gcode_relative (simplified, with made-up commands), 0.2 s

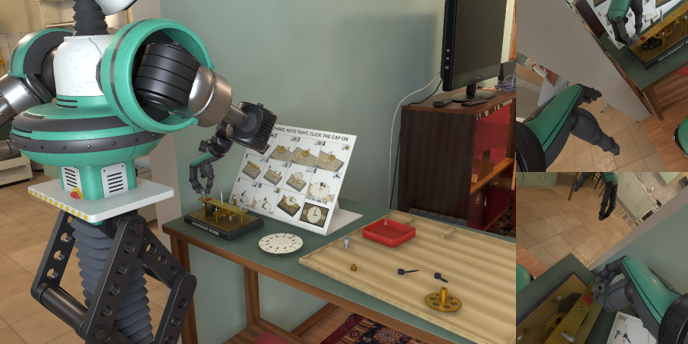R 413 199 920, 1 0 -100, -19 98 0, 15, tips 15 32 124, 24 62 125, 5 62 125, -10 43 56, -22 41 51. L 229 382 941, 0 1 -100, -100 0 0, 96, tips 15 12 123, 21 -106 124, 4 -106 125, -13 -107 122, -28 -104 102. Base. Camera -470 -890 1390, 69 66 -29, 68 -73 -5

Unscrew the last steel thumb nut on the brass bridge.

T1 G91 G1 X0.0 Y-0.7 Z-0.2 A0.0 B0.0 C7.4 S0.3
T1 M100 (index) -0.1 1.0 1.0
